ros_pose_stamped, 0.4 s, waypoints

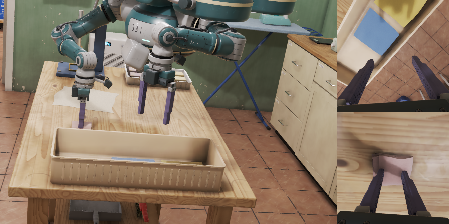R 258 -123 27, 0 0 -100, 73 69 0, 36. L 392 281 227, 0 0 -100, 0 100 0, 80. Camera 1497 1075 752, -78 -52 -35, -60 79 14
right_pose: {position: {x: 0.2581, y: -0.1227, z: 0.0272}, orientation: {x: -0.397, y: -0.918, z: 0.000, w: 0.000}}
right_gripper: {position: 0.0360}
left_pose: {position: {x: 0.3925, y: 0.2812, z: 0.2270}, orientation: {x: 0.000, y: 1.000, z: 0.000, w: 0.000}}
left_gripper: {position: 0.0800}

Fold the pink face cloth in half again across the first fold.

right_pose: {position: {x: 0.2580, y: -0.1227, z: 0.0341}, orientation: {x: -0.397, y: -0.918, z: 0.000, w: -0.001}}
right_gripper: {position: 0.0364}
left_pose: {position: {x: 0.3925, y: 0.2816, z: 0.2270}, orientation: {x: 0.000, y: 1.000, z: 0.000, w: 0.000}}
